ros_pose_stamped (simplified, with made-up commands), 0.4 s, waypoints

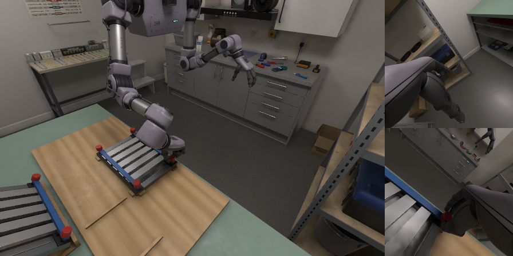R 443 -335 68, 0 1 -100, -10 100 1, 26, tips 15 25 124, 22 67 125, 5 67 125, -11 40 66, -27 38 59. L 410 260 214, 0 0 -100, -100 0 0, 96, tips 15 12 123, 26 -105 124, 5 -106 125, -16 -106 122, -40 -102 103. Base. Camera 870 -701 634, -53 61 -60, 75 66 2
right_pose: {position: {x: 0.4434, y: -0.3353, z: 0.0681}, orientation: {x: 0.048, y: -0.999, z: -0.003, w: 0.001}}
right_gripper: {position: 0.0265}
right_thumb: {thumb_x: 0.0149, thumb_y: 0.0253, thumb_z: 0.1240}
right_index: {index_x: 0.0222, index_y: 0.0669, index_z: 0.1255}
right_middle: {middle_x: 0.0050, middle_y: 0.0667, middle_z: 0.1254}
right_ring: {ring_x: -0.0113, ring_y: 0.0402, ring_z: 0.0659}
right_little: {little_x: -0.0271, little_y: 0.0378, little_z: 0.0594}
left_pose: {position: {x: 0.4103, y: 0.2604, z: 0.2138}, orientation: {x: -0.707, y: 0.707, z: 0.000, w: 0.000}}
left_gripper: {position: 0.0960}
left_thumb: {thumb_x: 0.0150, thumb_y: 0.0120, thumb_z: 0.1231}
left_index: {index_x: 0.0259, index_y: -0.1054, index_z: 0.1244}
left_middle: {middle_x: 0.0050, middle_y: -0.1062, middle_z: 0.1253}
left_ring: {ring_x: -0.0161, ring_y: -0.1063, ring_z: 0.1217}
left_little: {little_x: -0.0397, little_y: -0.1020, little_z: 0.1032}
base: {forward: 0.0000, left: 0.0000, turn_left: 0.000}

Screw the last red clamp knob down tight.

right_pose: {position: {x: 0.4419, y: -0.3366, z: 0.0681}, orientation: {x: -0.345, y: -0.939, z: 0.001, w: 0.001}}
right_gripper: {position: 0.0174}
right_thumb: {thumb_x: 0.0148, thumb_y: 0.0301, thumb_z: 0.1250}
right_index: {index_x: 0.0220, index_y: 0.0636, index_z: 0.1257}
right_middle: {middle_x: 0.0050, middle_y: 0.0630, middle_z: 0.1255}
right_ring: {ring_x: -0.0114, ring_y: 0.0402, ring_z: 0.0660}
right_little: {little_x: -0.0271, little_y: 0.0377, little_z: 0.0588}
left_pose: {position: {x: 0.4106, y: 0.2601, z: 0.2133}, orientation: {x: -0.707, y: 0.707, z: 0.000, w: 0.000}}
left_thumb: {thumb_x: 0.0150, thumb_y: 0.0119, thumb_z: 0.1231}
base: {forward: -0.0003, left: 0.0000, turn_left: 0.000}
